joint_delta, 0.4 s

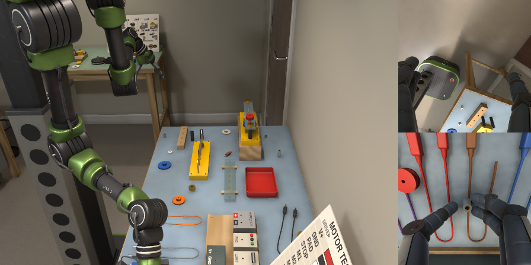R joints 38 -16 102 -33 -61 -124, 301 -460 26, 0 0 -100, -9 100 0, 19, tips 0 -19 146, 12 18 146, -12 17 147. L joints 99 5 108 40 -102 113, 80 641 185, -1 -1 -100, 94 33 -1, 126, tips 0 75 145, 12 -74 147, -12 -74 147. Torso joints 696. Base. Camera 499 -1005 851, -9 85 -51, 100 7 -5

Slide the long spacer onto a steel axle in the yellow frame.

R500500500500500500486t500508500i500494500m500493499 B500500500
